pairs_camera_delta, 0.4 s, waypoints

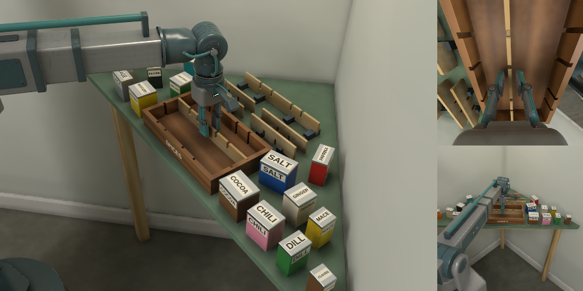R -21 -45 1056, 0 76 65, -81 39 -44, 22. Camera 711, 0 -75 -66

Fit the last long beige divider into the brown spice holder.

position x=+4 y=-25 z=-18 rotation rx=+0.1 ry=+0.0 rz=+0.0 grip=+2
